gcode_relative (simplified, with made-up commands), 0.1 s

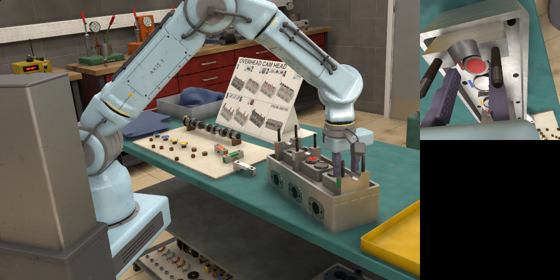R 261 -515 127, 0 0 -100, -68 74 0, 37. Base. Camera -688 -627 535, 87 39 -32, 38 -92 -9

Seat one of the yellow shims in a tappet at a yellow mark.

G91 G1 X0.0 Y-0.2 Z5.6 A0.0 B0.0 C0.0 S40.5
